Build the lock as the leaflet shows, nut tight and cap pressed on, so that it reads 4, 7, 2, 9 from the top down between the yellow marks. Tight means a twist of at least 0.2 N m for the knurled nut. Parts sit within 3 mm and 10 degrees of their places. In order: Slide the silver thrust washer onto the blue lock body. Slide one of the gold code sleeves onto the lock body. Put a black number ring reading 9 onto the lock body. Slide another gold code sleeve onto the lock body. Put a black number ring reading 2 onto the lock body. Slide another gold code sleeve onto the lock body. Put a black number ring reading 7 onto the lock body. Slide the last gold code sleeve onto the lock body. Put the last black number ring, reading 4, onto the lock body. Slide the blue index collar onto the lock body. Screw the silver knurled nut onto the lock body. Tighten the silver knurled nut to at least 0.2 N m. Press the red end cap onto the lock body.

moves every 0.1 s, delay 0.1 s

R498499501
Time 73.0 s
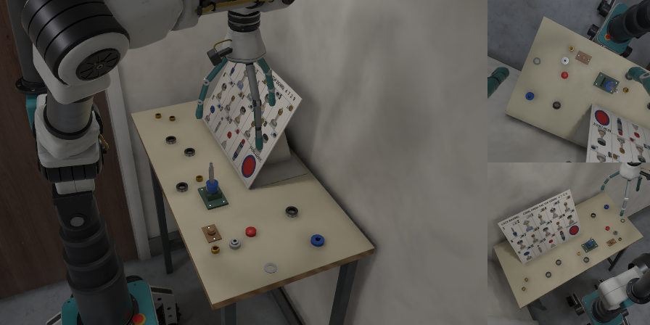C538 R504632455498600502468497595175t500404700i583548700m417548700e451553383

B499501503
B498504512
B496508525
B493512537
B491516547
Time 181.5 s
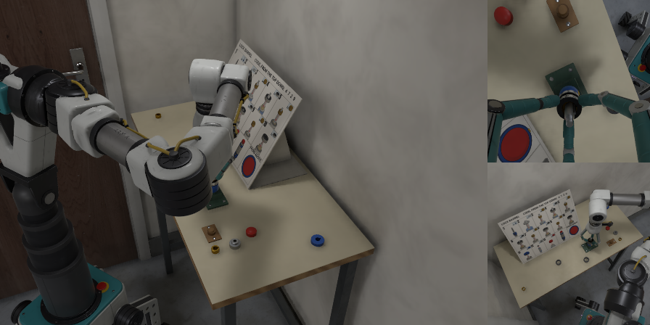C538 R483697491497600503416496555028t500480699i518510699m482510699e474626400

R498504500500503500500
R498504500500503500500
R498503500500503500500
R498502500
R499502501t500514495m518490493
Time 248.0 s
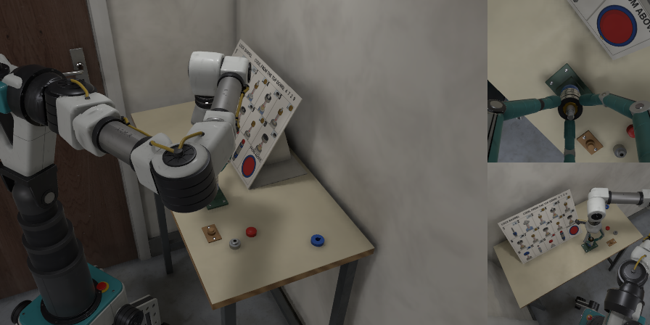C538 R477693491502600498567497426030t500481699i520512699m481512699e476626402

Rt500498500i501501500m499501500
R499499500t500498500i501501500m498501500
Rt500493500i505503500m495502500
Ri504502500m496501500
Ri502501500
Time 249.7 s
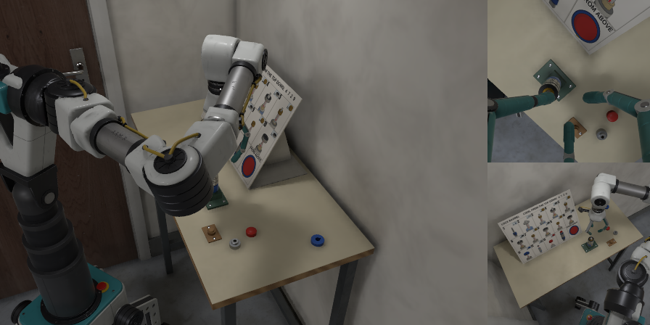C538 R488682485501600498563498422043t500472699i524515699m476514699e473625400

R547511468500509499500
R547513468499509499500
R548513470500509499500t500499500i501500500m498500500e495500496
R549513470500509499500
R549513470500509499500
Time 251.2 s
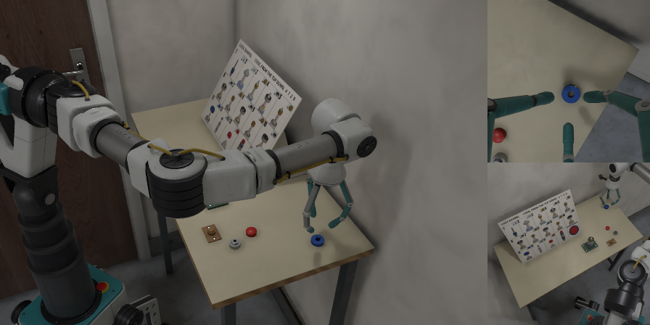C538 R546703451501600498532498405046t500471699i525515699m474514699e473627400

R498511499
R498504500
hold
hold
R498499500
R498500501
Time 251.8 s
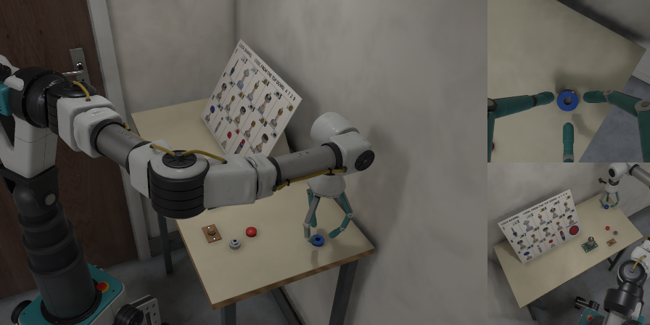C538 R547709450502600498532497405046t500471699i525515699m474514699e473627400

R498502501
R498503502
R498505502
R498505502
R498506501
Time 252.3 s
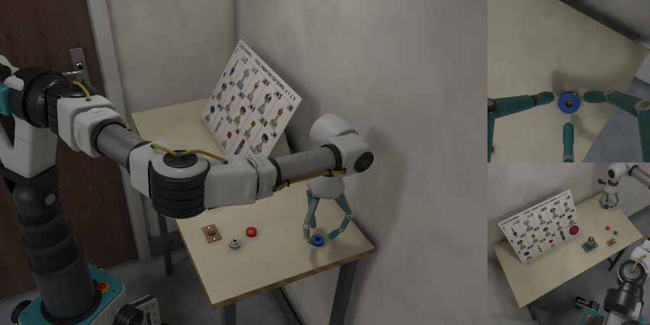C538 R547711451502600498532497405046t500471699i525515699m474514699e473627400

R498505501
R497505501
R498505500
R498505500
R499504500
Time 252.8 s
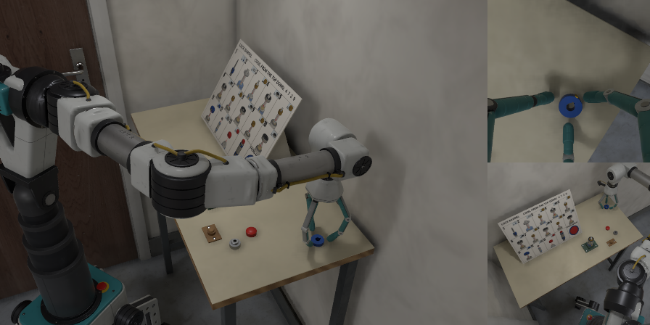C538 R546714451502600498532497405046t500471699i525515699m474514699e474627401

R498503500
hold
R498500500
hold
hold
hold
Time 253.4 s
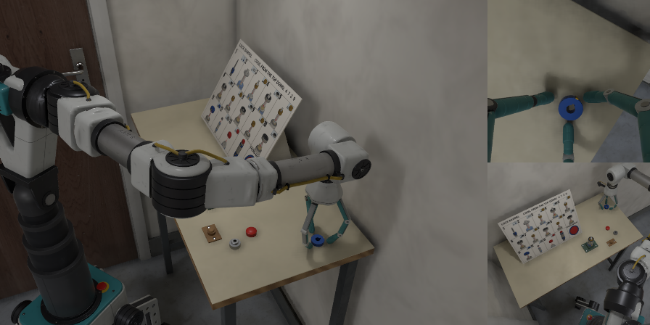C538 R546716451502600498532497405046t500471699i525515699m474514699e474627401

Rt500504500i496498500m504498500
hold
Ri496498500m504498500
Rt500504500i496498500m504498500
Ri496497500m504498500
Rt500503500i496497500m504498500
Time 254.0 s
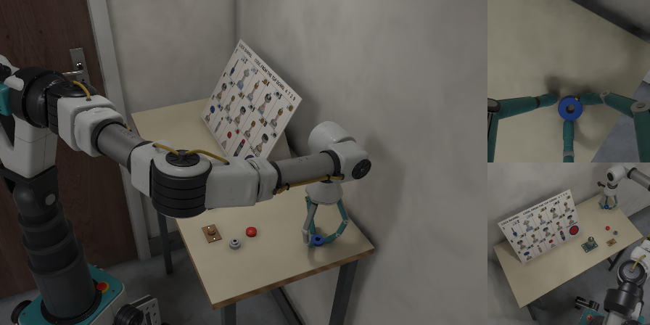C538 R546716451502600498532497405034t500477699i520512699m480511699e474627401

Rt500503500i496497500m504498500
Rt500501500i497498499m503499499
Rt500507498i490494497m510495497
Rt500513496i483490493m517491494
Rt500514495i481490492m518489493
Ri482490493
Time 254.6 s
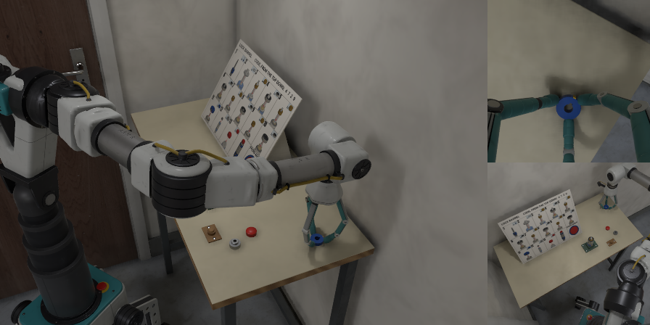C538 R546716451502600498532497405028t500479699i517509699m482511699e474627401

Rt500510497i485492495m515490494
Rt500508498i489494496m512492495
hold
Rm512492496
hold
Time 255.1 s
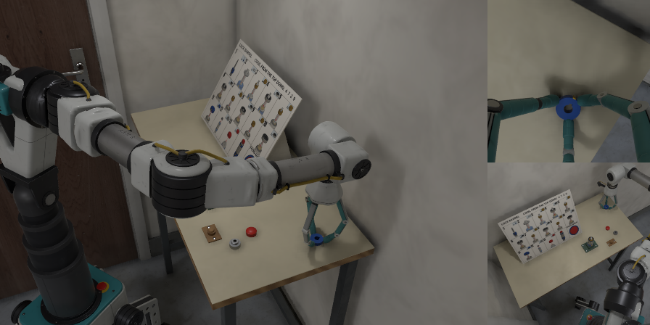C538 R546716451502600498532497405028t500479698i517510699m482510699e474627401

hold
hold
R499497500
R499496500
R498494500
R498493500
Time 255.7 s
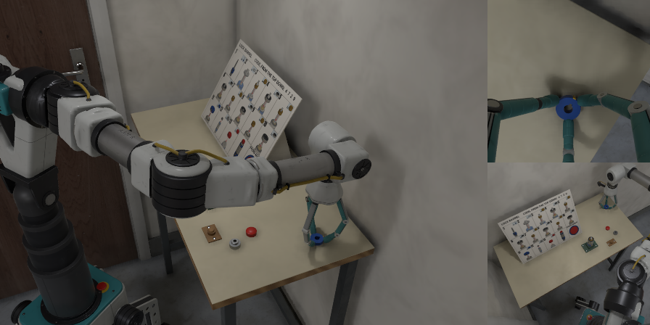C538 R546715451502600498532497405028t500479698i517510699m482510699e474627401

hold
hold
hold
R498495499500503500500
R498492499500506500500
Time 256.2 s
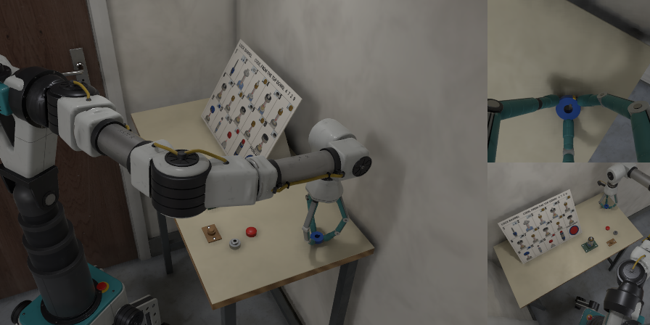C538 R546714451502600498532497405028t500479698i517510699m482510699e474627401

R498486499500511500500
R498482500500516500500e502502501
R497478501500520500500
R495477503500522500500
R490479505500523500500
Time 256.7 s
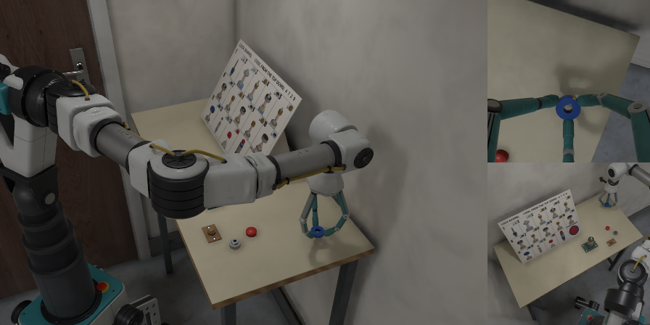C538 R546708452501600498512498401028t500479698i517510699m482510699e473627400

R486482507500523500500
R483485509500523500500
R481487511500523500500e497501497
R479489512500524500500
R478490513500524500500
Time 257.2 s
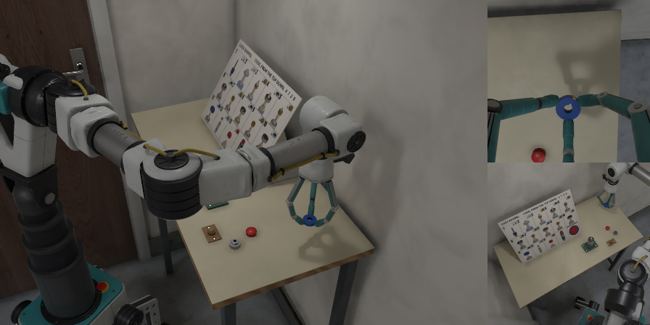C538 R540701456501600497475498403028t500479698i517510699m482510699e471626398

R478490512500524501500
R478490513500523501500
R479490512500523501500
R479490512500523500500
R479490512500523500500e497501497
